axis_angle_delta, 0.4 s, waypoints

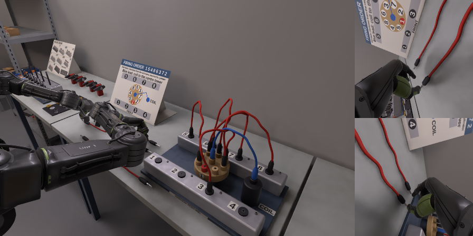R 536 -47 52, 6 -62 -79, 100 10 0, 13, tips 15 27 124, 15 67 125, 6 43 74, -10 40 66, -22 39 60. L 495 367 50, -4 61 -79, -100 -7 0, 12, tips 15 -28 125, 15 -67 125, 7 -43 74, -10 -40 66, -21 -39 59. Base. Camera 69 -655 602, 65 57 -50, 65 -76 -2

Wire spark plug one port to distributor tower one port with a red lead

right position: -0.3 0.0 -3.2; rotation: 0.78 0.27 0.57 0.6; gripper: 1.2; thumb: 0.0 0.2 0.0; index: 0.0 -0.2 0.0; middle: 0.0 0.0 0.0; ring: 0.0 0.0 0.0; little: 0.0 0.0 0.0
left position: 0.0 -0.2 -3.2; rotation: 0.46 0.25 0.85 0.9; gripper: 1.1; thumb: 0.0 -0.2 0.0; index: 0.0 0.3 0.0; middle: -0.1 0.0 0.0; ring: 0.0 0.0 0.0; little: 0.0 0.0 -0.1
base: 0.0 0.0 0.0
